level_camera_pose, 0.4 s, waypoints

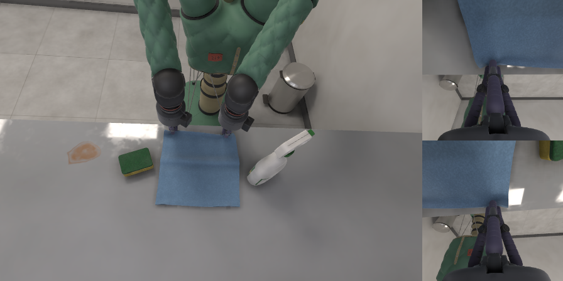R -55 696 360, 0 100 0, -88 0 -48, 5. L 128 697 357, 0 100 0, -88 0 -48, 5. Camera 1626, 10 90 42, 99 -11 0
R486674340500600500412500452005 L532674339500600500412500452005

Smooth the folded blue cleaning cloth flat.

R487673354500600500412500452000 L532673353500600500412500452004
